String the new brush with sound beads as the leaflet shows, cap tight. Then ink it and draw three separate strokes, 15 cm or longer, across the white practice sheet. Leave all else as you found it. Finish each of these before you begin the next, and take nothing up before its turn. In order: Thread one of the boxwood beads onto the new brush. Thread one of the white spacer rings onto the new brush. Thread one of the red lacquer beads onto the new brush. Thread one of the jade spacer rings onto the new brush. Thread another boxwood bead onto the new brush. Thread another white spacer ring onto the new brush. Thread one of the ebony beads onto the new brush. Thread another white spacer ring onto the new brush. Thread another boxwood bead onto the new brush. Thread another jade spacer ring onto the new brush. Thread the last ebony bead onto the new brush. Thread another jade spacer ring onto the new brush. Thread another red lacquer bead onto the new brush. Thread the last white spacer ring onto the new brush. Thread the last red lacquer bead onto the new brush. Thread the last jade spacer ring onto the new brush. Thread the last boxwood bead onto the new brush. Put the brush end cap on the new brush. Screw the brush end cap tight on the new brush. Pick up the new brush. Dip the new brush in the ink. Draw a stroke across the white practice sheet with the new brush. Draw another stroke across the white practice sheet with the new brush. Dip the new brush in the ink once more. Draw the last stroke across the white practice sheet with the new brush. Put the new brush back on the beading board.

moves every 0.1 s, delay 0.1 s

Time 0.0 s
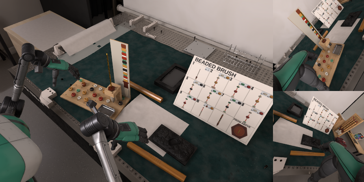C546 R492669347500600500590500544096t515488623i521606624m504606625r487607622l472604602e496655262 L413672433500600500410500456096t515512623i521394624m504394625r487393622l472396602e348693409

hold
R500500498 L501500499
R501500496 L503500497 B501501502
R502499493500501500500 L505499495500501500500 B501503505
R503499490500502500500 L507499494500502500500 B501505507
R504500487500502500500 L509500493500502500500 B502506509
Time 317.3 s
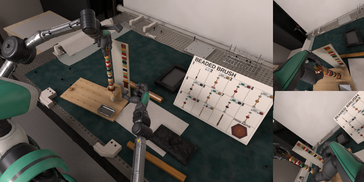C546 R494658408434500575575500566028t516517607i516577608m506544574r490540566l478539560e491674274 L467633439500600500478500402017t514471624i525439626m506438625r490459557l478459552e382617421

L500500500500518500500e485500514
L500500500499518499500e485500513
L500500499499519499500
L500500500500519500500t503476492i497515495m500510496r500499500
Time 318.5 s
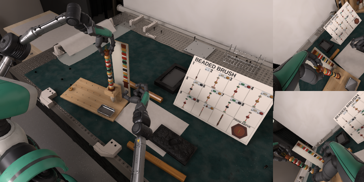C546 R494658408434500575575500566028t516517607i516577608m506544574r490540566l478539560e491673274 L467633439500600500414500448017t515471624i525439626m506439625r490457556l478458551e371624434

L499500499500519500500t503477492
L499500500500519500500
L499500501499518500500
L500500501499518500500
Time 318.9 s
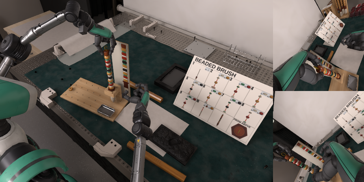C546 R494658407434500575575500566028t516517607i516577608m506544574r490540566l478539560e490673274 L467633439500600500404500473017t515471624i524438626m506439625r490457556l478458551e370626436

L500500500500518500500
L500500499500519500500
L499500499500519500500
L499500499500518500500
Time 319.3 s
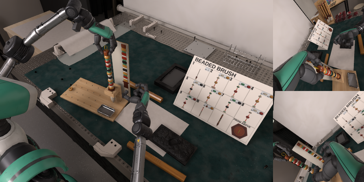C546 R494658407434500575575500566028t516517607i516577608m506544574r490540566l478539560e490673274 L467633439500600500400500503017t516471624i524438626m506439625r490457556l478458551e373629437

L500500499500518500500
L500500500500519500500
L500500500500519500500
L500500500500518500500t501477492
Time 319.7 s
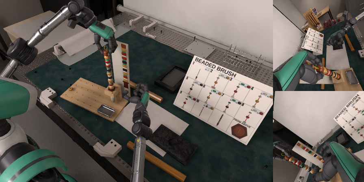C546 R494658408434500575575500566028t516517607i516577608m506544574r490540566l478539560e490673274 L467633439500600500403500526017t516471624i524438626m506439625r490457556l478458551e377631435

L500500500500518500500
L500500499500519500500
L500501499500517500500
L499501499500513500500
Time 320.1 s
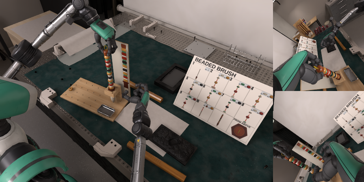C546 R494658408434500575575500566028t516517607i516577608m506544574r490540566l478539560e490673274 L467633439500600500414501550017t514471624i523439626m506439625r490457556l478458551e383630431

L499501499500508501500
Lt503474491i498516494m500510496
Lt504471489i497518493m500511495
Lt504469487i497519492m500513494
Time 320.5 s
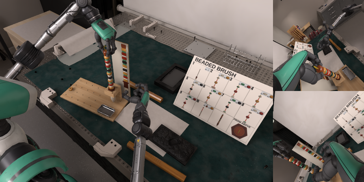C546 R494658407434500575575500566028t516517607i516577608m506544574r490540566l478539560e490673274 L467633438500600500419500559017t514471624i524439626m506439625r490457556l478458551e386630428

hold
Lt502484495i498510496m500507497
Lt501500500i499500500m499500500
Lt500501500i499498500m500499500
